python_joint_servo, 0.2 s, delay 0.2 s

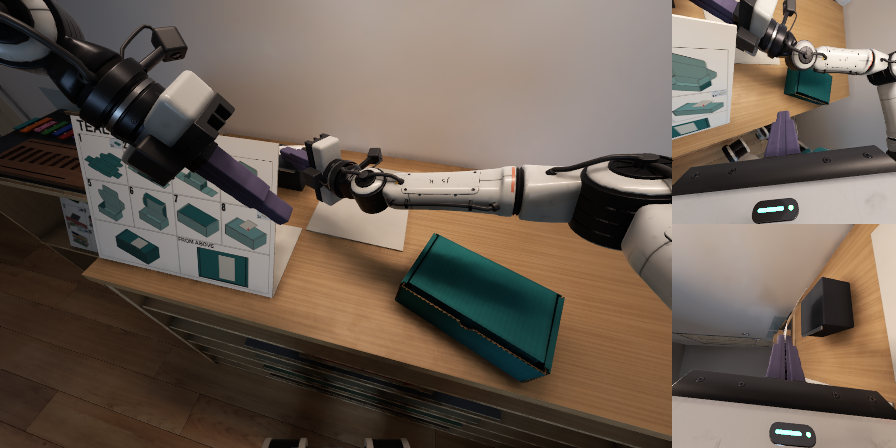R joints 82 17 -106 81 -21 -24 22, 665 113 154, 72 67 -19, -14 -13 -98, 0. L joints 119 56 -106 117 -50 58 40, 388 75 248, 0 -63 -78, -23 -76 61, 0. Torso joints 330. Base. Head 0 49. Camera 148 0 496, 66 0 -75, 0 -100 0
right.servo_j([1.425, 0.289, -1.846, 1.415, -0.367, -0.423, 0.383])
right.gripper.move(0.000)
left.servo_j([2.074, 0.972, -1.844, 2.048, -0.865, 1.004, 0.697])
left.gripper.move(0.000)
torso.move(0.330)
base.move(0.000, 0.000, 0.000)
head.move(0.001, 0.849)

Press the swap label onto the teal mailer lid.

right.servo_j([1.422, 0.291, -1.843, 1.416, -0.372, -0.422, 0.384])
left.servo_j([2.075, 0.969, -1.845, 2.048, -0.866, 1.004, 0.699])
base.move(-0.002, 0.000, -0.027)
